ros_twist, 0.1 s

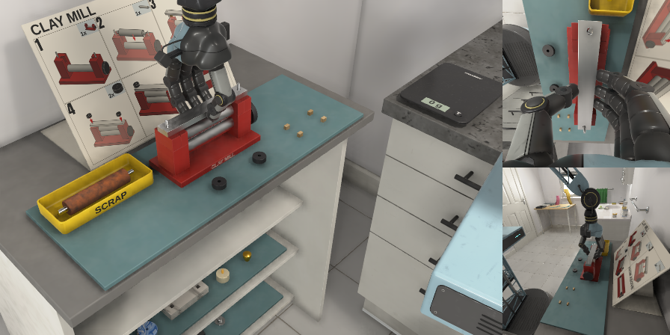R 700 5 127, 0 0 -100, 99 -17 0, 24, tips 0 -24 175, 30 23 178, 0 23 178, -30 23 178. Camera 101 723 736, 44 -64 -63, -82 -57 1

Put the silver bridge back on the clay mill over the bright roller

twist: {linear: {x: 0.000, y: 0.000, z: 0.000}, angular: {x: 0.00, y: 0.00, z: 0.00}}
gripper: {position: 0.068}
thumb: {thumb_x: 0.000, thumb_y: -0.311, thumb_z: 0.041}
index: {index_x: 0.000, index_y: 0.401, index_z: -0.010}
middle: {middle_x: 0.000, middle_y: 0.270, middle_z: 0.030}
ring: {ring_x: 0.000, ring_y: 0.401, ring_z: -0.010}
